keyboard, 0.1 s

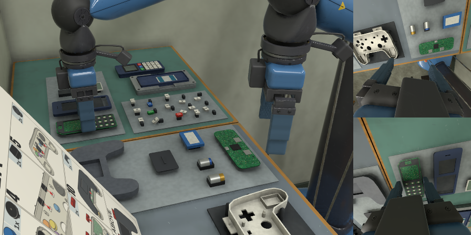R -185 423 700, 0 100 0, -31 0 95, 57. L 159 338 532, 0 100 0, 8 0 100, 94. Camera 448, 1 51 86, 100 -1 0

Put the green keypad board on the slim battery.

R> f2
